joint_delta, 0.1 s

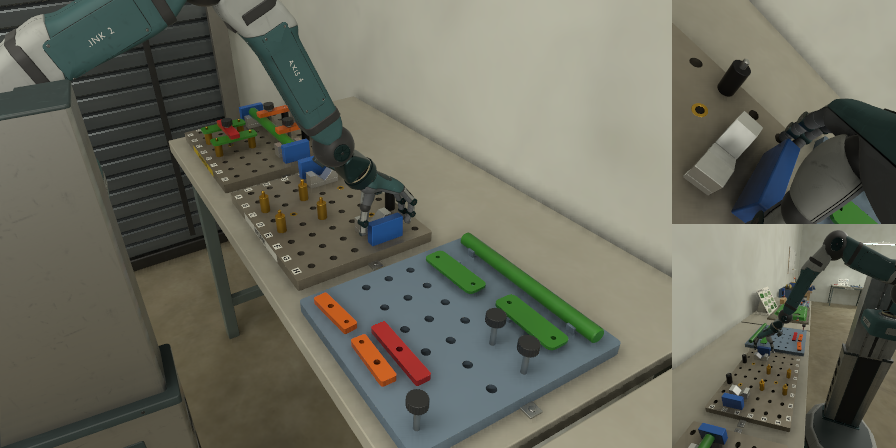R joints 87 60 97 -13 -2, 107 -599 918, -2 1 -100, 8 -100 -1, 87, tips 15 -4 125, 24 98 125, 7 98 125. Torso joints 814. Base. Camera -735 -177 1529, 79 -29 -54, -38 -92 -6

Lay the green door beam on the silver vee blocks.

R501496500503500501t500499500i500499500m500501500 B500500500
